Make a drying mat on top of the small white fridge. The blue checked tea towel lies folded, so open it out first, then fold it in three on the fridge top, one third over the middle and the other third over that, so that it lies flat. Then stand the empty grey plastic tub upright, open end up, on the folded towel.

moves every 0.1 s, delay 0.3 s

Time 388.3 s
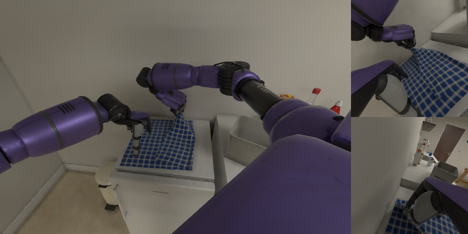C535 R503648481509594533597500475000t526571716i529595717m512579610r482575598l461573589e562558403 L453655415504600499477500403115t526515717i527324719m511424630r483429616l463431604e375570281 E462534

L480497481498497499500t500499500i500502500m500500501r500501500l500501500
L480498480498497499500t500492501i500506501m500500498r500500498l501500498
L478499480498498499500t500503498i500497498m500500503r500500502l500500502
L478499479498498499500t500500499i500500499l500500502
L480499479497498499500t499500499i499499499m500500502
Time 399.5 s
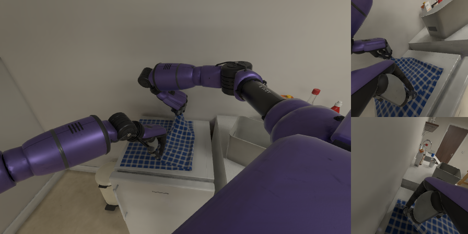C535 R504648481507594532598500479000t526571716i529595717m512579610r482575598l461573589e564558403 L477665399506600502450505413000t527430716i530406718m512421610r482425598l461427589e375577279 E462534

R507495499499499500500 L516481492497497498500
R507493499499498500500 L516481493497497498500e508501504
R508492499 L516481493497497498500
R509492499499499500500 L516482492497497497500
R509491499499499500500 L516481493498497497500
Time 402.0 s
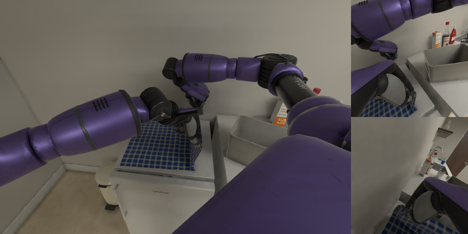C535 R534634480500595530600500497000t526571716i529595717m512579610r482575598l461573589e603550399 L528630386538592489473499404000t527430716i530406718m512421610r482425598l461427589e393569288 E462534

R508498499 L509499497
L504499498
L502499498500499499500
hold
R501499499500500499500 L500500498500500500500
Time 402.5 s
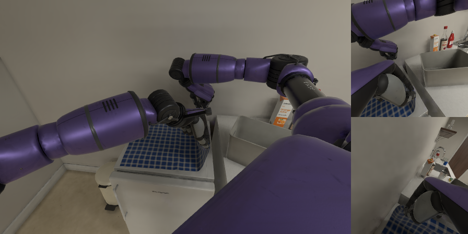C535 R540634479499596530600501500000t526571716i529595717m512579610r482575598l461573589e609550397 L535630385542590489474500403000t527430716i530406718m512421610r482425598l461427589e396567289 E462534

hold
hold
hold
hold
hold
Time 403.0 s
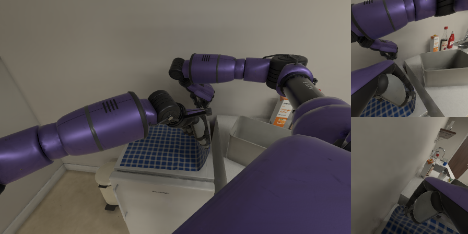C535 R540634479500596529600500500000t526571716i529595717m512579610r482575598l461573589e608550397 L535630384542590489475500403000t526430716i530406718m512421610r482425598l461427589e396567289 E462534

hold
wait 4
R498500500 L499501498
R495502501 L496503498
R492504501 L492505499500500501500
R490506501500501500500 L489506499500501502500
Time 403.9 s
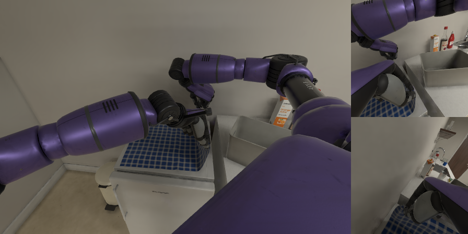C535 R539634479500596529600500500000t526571716i529595717m512579610r482575598l461573589e608550397 L535630385542590489475500403000t527430716i530406718m512421610r482425598l461427589e395567289 E462534

R489507502 L487508498501501502500
R488508502 L486509497501501503500
R486508502 L485510498500502503500
R486508502501501501500 L485510499500502503500
R486508501 L484510500500502504500
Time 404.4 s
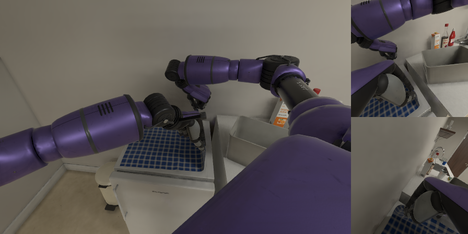C535 R534638480501596528600500498000t526571716i529595717m512579610r482575598l461573589e601552399 L529634385539592490474501403000t527430716i530406718m512421610r482425598l461427589e391568288 E462534

R486509501e470506506 L484510499500502504500
R486509500502500500500 L485508499500502504500
R487508500 L485508499501502504500
R487508501 L485508499501502505500
R487508501501500501500 L485510499501503505500
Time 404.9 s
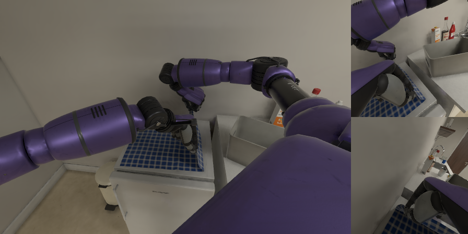C535 R526643481501596529600500497000t526571716i529595717m512579610r482575598l461573589e593553401 L520640385533594490470500405000t527430716i530406718m512421610r482425598l461427589e387568286 E462534

R486508501 L485510499501503505500
R486509501502500500500 L485510499501503505500
R486509500502501500500 L485510498501503504500
R487510500 L485510499501503504500
R488510501e470507502 L486511499501503505500
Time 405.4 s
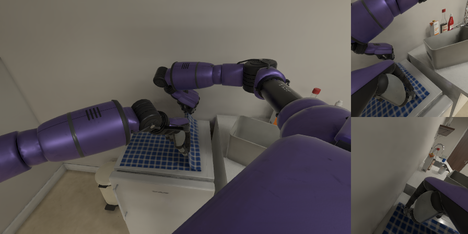C535 R519647482501596530600500496000t526571716i529595717m512579610r482575598l461573589e586555402 L511645386525596492466501406000t527430716i530406718m512421610r482425598l461427589e385567285 E462534

R488511501 L487512499501503505500e499516497
R488510500501500501500 L488512498501503504500e499526496
R487509501 L488512498501503504500
R487511500 L488514497501502504500
R488510502501501500500 L488513499501502504500
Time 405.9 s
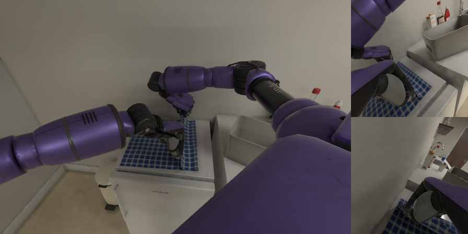C535 R511655483502595531600500495000t526571716i529595717m512579610r482575598l461573589e576558403 L502652387517598493460501408000t527430716i530406718m512421610r482425598l461427589e381572283 E462534

R488510501 L488513498501503504500
R488509501 L488513498502503504500
R489510500 L488513499502502504500e499511498
R489511499501500501500 L489513498501502504500e500520496
R488511499 L489513498501503504500e500527495
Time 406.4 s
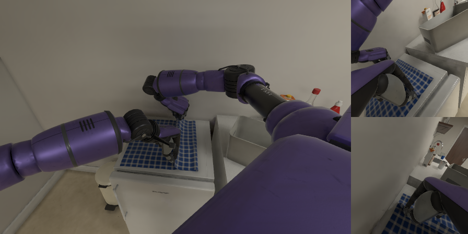C535 R504661484502595530600500493000t526571716i529595717m512579610r482575598l461573589e567562403 L495659387510599496455501411000t527430716i530406718m512421610r482425598l461427589e379573282 E462534

R488510500 L488513499502503504500
R488510500501501500500 L486514499502503504500
R488509501 L486512499501503503500
R489509500 L487511498500503502500
R491507499501500501500 L489509498501503502500
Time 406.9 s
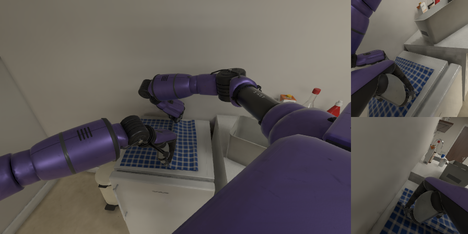C535 R497667484503595530600500492000t526571716i529595717m512579610r482575598l461573589e558566402 L487666388503600499451501413000t527430716i530406718m512421610r482425598l461427589e377580280 E462534

R494504499 L493506498
R496502500 L495504498500501501500
R499501500501500500500
hold
hold
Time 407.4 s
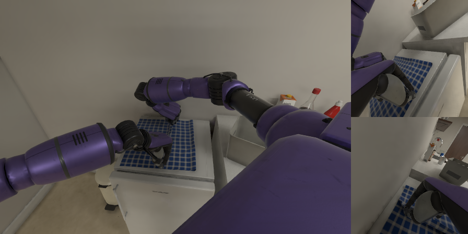C535 R492671485503595530600500491000t526571716i529595717m512579610r482575598l461573589e551569401 L482671388500600500447500415000t527430716i530406718m512421610r482425598l461427589e374581278 E462534

hold
R500500497
R498501495500500501500i504477491r500501500
R498501496t503517494i503484494m499499503r500499503l501499503
R499499499t501501499i500498499m499499508r500497511l502497508
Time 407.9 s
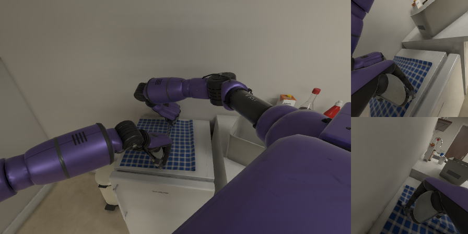C535 R492671484503595530600500491000t526571716i529595717m512579610r482575598l461573589e551569401 L481671388500600500447500415000t527430716i530406718m512421610r482425598l461427589e374581278 E462534

R498498500t500482502i498516502m500495514r500497509l502494510
R496498499t500488502i498510502m500498515r500498512l501497510
R495499498t500483502i498516502r500499508l500499507
R495500498t500485500i499514500m499500504r500500504l501500503
Rt500488500m499501502r500500502l501500502
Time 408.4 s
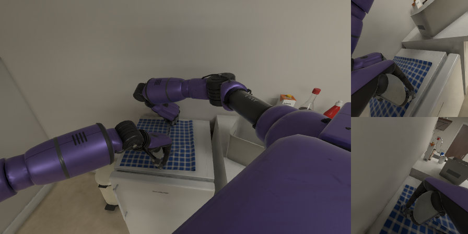C535 R490671484502595530600501491006t526558717i527606719m511575625r483571610l463568600e550570400 L481671388500600500447500415000t527430716i530406718m512421610r482425598l461427589e374581278 E462534

hold
Rm500501501
hold
hold
hold
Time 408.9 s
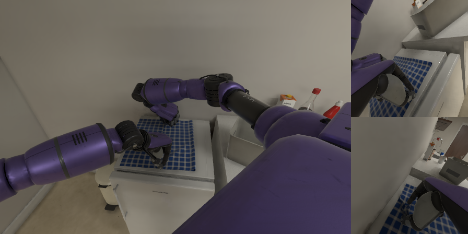C535 R488672484502595530600500491027t526544718i527619719m511576630r483571616l463568604e548570400 L481671388500600500447500415000t527430716i530406718m512421610r482425598l461427589e374581278 E462534

hold
R501500499
R500502498
R500504498499501500500
R499504498
R498502499
R497500500
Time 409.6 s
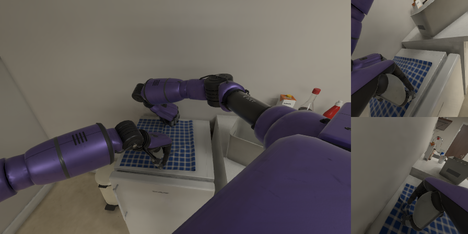C535 R488673484502596529600500490028t526544718i527620719m511576630r483571616l463568605e547571400 L481671388500600500447500415000t527430716i530406718m512421610r482425598l461427589e374581278 E462534

R495499501
R493499502
R492499503
R492499503
R492499503
